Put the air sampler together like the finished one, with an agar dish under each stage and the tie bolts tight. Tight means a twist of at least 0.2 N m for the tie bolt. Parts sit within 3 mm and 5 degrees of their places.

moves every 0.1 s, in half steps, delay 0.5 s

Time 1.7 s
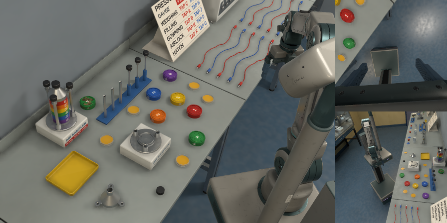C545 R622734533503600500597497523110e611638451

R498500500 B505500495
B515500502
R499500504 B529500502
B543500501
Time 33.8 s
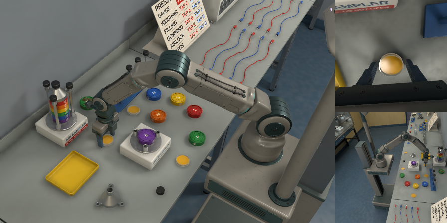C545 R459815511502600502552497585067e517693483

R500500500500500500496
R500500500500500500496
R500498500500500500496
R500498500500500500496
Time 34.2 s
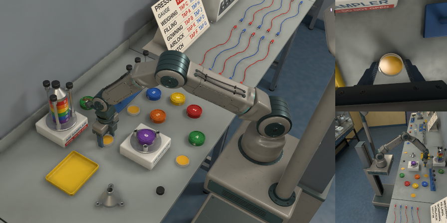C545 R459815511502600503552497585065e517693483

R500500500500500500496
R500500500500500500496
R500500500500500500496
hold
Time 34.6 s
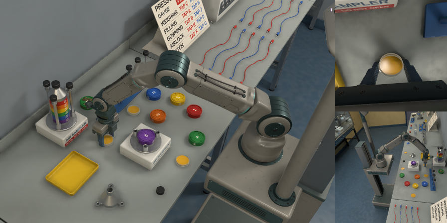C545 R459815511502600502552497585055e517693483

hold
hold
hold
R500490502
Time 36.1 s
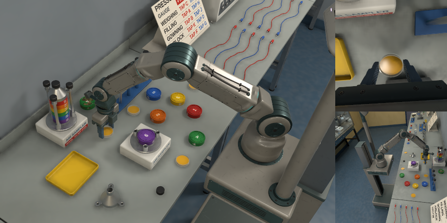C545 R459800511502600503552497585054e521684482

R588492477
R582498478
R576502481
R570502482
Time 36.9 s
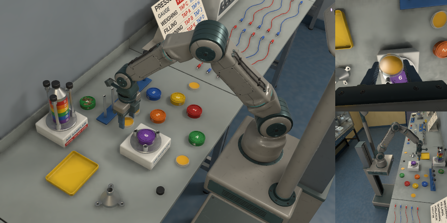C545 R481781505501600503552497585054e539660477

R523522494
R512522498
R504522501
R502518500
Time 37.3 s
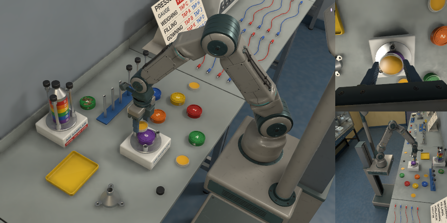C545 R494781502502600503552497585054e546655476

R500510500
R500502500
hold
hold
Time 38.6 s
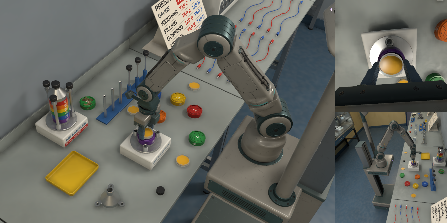C545 R499790501502600502552497585054e544656477

R500500502500500500515
R500500502500500500512
hold
hold
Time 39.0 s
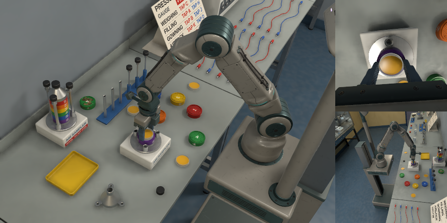C545 R499791501502600502552498585054e543657478

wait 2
R500490500
R500480500
R500468502
R501462508500500500505
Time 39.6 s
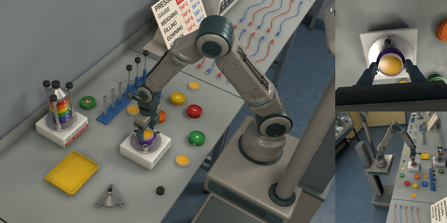C545 R499791501502600502552498585066e543657478

R502456524500498500500
R505458540500498498503
R504472564500498500500e509494521
R506490584500496500500
R507502594
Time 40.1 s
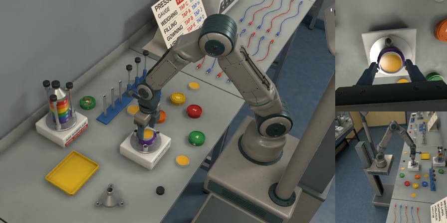C545 R499787501502600502552498585066e545655477

R508504598500496500505
R510506598500496500500
R510506596500496500503
R508508596502496500500
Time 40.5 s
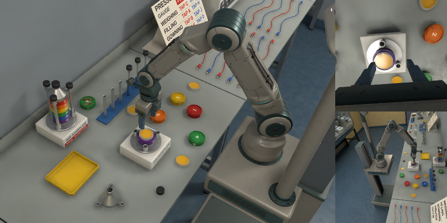C545 R499779509502600502551498586070e550652480

R508508596502496500503
R508506596500496500500
R510506596500496500500
R510506596500496500500
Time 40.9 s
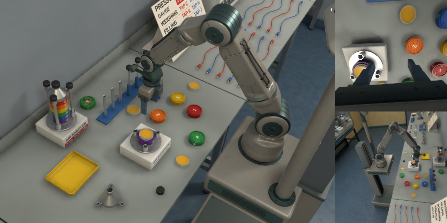C545 R501780530502600501548498588075e548655491

R507506594500496500505
R507508592500496502500
R508512588502496502500
R508526574502496500500
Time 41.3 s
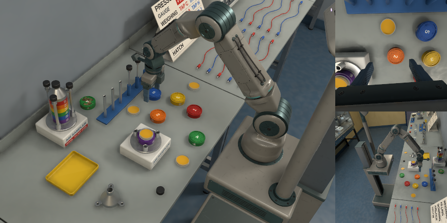C545 R503781550502600502546498589081e546660503

R505542556
R502554534e483544531
R499558516500500502505
R499556504
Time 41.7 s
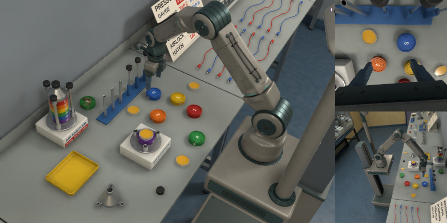C545 R504783570502600501543498590086e545667515

R500550502500500500496
R500542500
R500536498
R500526500
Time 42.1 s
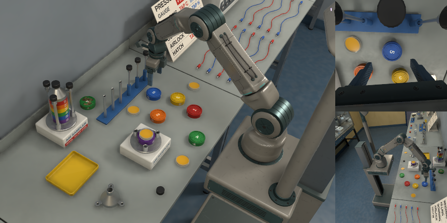C545 R506791583502600502541498591086e543676524

R500520500
R500516500
R500514500
R500510502
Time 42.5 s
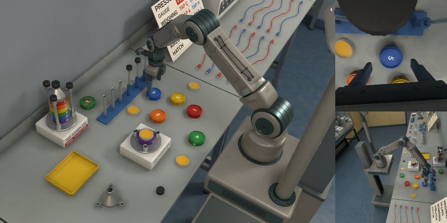C545 R505802583502600501541498591088e541682528

hold
R500500500
hold
R500500498500500500503
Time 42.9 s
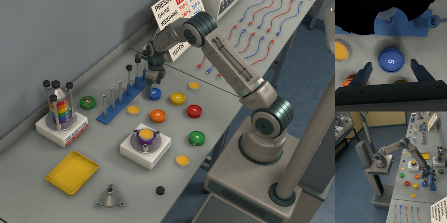C545 R505807583502600502541498591088e540685529

R502508498
R502516500502500500495
R502524500
R502524498500500500495
R500520498
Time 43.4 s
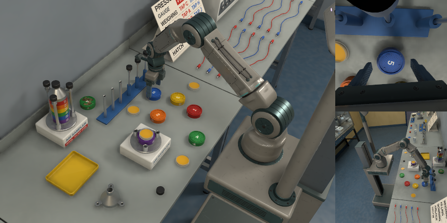C545 R505808583502600502541498591088e540686530

R500516498
hold
R502502500
R502500500500500500495
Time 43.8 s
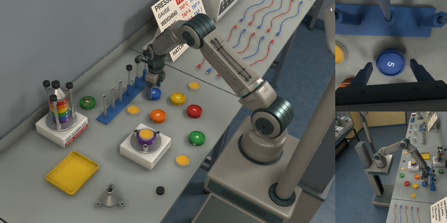C545 R506811583502600502541497591086e539688530

R500500500
R498500500500500500495
hold
R500500500500500500495
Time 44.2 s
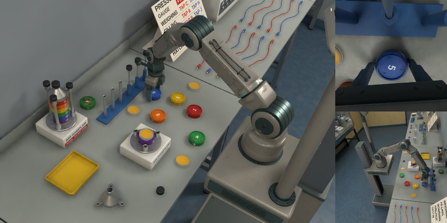C545 R506814583502600502541497591081e538690531

hold
R502500500500500500495
hold
R500500500500500500504
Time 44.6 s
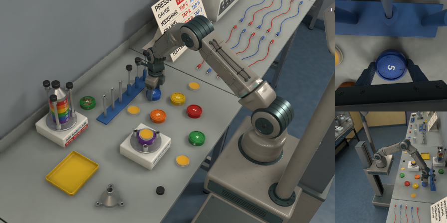C545 R506814583502600502541497591071e538690531

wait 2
R500490500
R500480500
R500466500
R500458500
R500444500
R502434500
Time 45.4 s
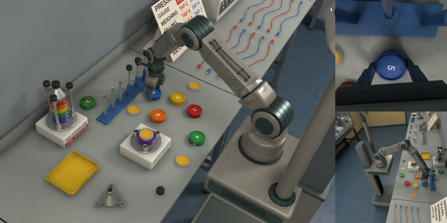C545 R506814583502600502541497591070e538690531

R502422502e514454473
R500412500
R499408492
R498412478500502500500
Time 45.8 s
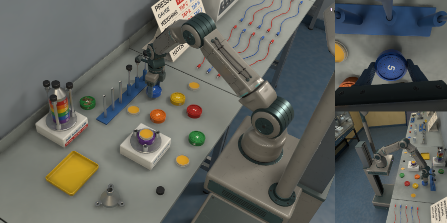C545 R506808583502600502541497591070e540686529

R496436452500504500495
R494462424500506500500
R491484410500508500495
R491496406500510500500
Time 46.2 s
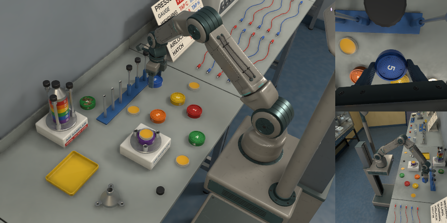C545 R506792583502600502541497591069e543676524

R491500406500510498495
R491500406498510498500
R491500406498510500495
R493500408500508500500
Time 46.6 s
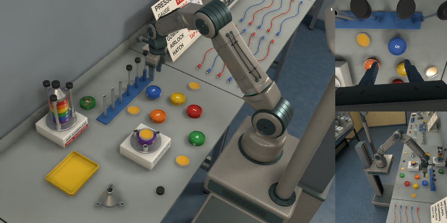C545 R505778573502600502544497590059e547665515

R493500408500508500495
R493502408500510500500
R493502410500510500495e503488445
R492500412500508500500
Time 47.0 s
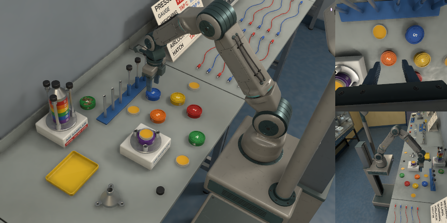C545 R503777553502600502550497587049e547659503

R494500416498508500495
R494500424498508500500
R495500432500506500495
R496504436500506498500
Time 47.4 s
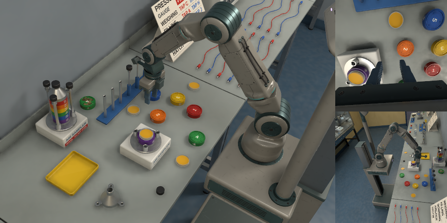C545 R502778534502600502556497583039e549655492

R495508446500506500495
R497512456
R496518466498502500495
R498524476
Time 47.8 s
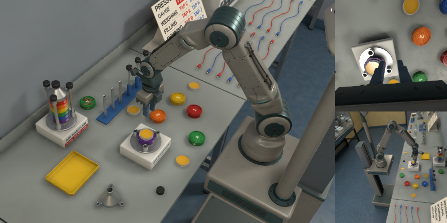C545 R500778516502600502561497579029e550652482

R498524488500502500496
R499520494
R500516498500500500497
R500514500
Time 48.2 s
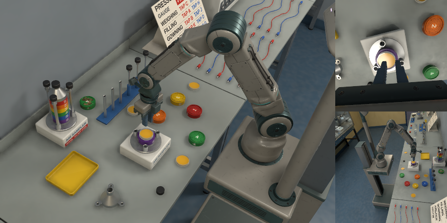C545 R499779504502600502564497577019e550652476

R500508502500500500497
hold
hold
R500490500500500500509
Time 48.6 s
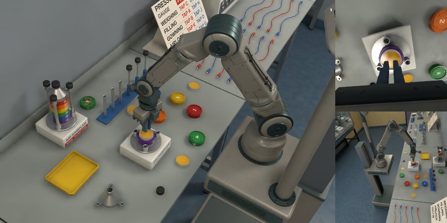C545 R499784501502600502565497576009e547654475

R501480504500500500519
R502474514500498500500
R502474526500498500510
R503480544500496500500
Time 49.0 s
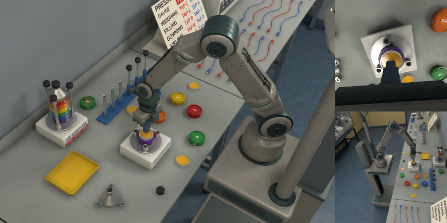C545 R499786501502600502565497576000e546655475

R504490560500496500508
R504498576500494500500
R506500586500492500508
R507502592500492500500
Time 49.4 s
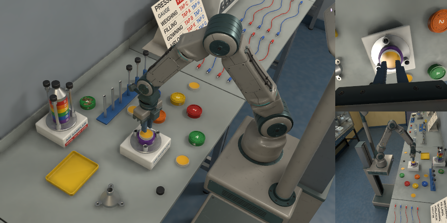C545 R499783502502600502564497576019e548653475

R510504596500494500508
R510504596500494500500e488518549
R508504596500492500509
R508506596500492500500
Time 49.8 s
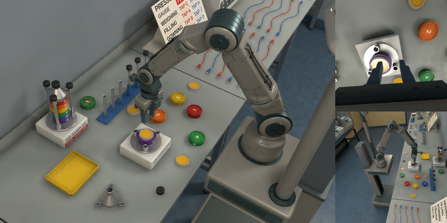C545 R500780514502600502562497579037e549653481

R508506596500492500508
R507504594500492500500
R507504592502492500508
R507502594502494500500
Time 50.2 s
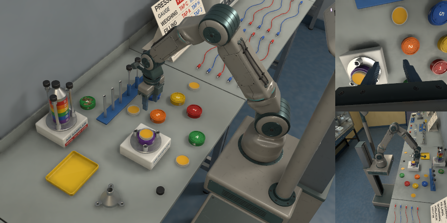C545 R501781534502600502558497582053e547656492

R507504594500494502507
R508512588500494502500
R507522578500494500503
R503540556502494500500
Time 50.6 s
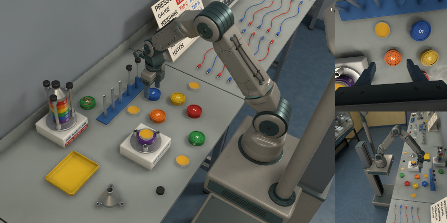C545 R503782554502600501552498585070e545661504

R502556538
R501560520
R499558508
R500552500
